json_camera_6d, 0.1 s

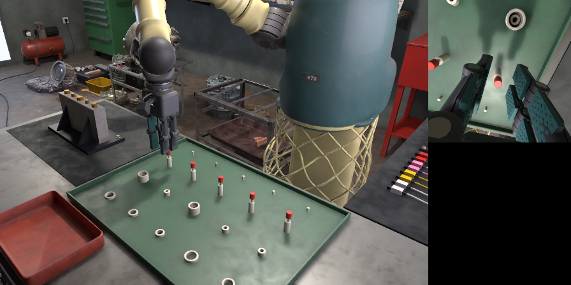R -134 0 922, 0 88 47, -74 -32 59, 30. Camera 522, 0 -88 -48
{"arm": {"position": [-0.134, 0.000, 0.922], "rotation": [-0.677, 0.348, -0.649, -0.736, -0.323, 0.595], "gripper": 0.030}}

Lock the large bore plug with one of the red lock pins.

{"arm": {"position": [-0.135, 0.004, 0.925], "rotation": [-0.677, 0.348, -0.649, -0.736, -0.323, 0.595], "gripper": 0.031}}
